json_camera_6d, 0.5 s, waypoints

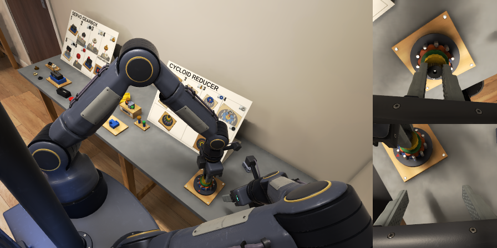R 168 232 795, -27 32 91, 91 -24 35, 79. L 76 191 874, -7 71 70, 24 69 -68, 21. Base. Camera 809, 8 -71 -70
{"right": {"position": [0.168, 0.232, 0.795], "rotation": [-0.327, -0.918, 0.223, 0.906, -0.238, 0.351], "gripper": 0.079}, "left": {"position": [0.076, 0.191, 0.874], "rotation": [0.969, -0.119, 0.217, 0.238, 0.693, -0.681], "gripper": 0.021}, "base": [0.000, 0.000, 0.000]}

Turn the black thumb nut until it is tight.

{"right": {"position": [0.168, 0.232, 0.795], "rotation": [-0.328, -0.918, 0.225, 0.906, -0.238, 0.351], "gripper": 0.079}, "left": {"position": [0.077, 0.191, 0.874], "rotation": [0.997, 0.044, 0.059, 0.011, 0.701, -0.713], "gripper": 0.016}, "base": [0.000, 0.000, 0.000]}
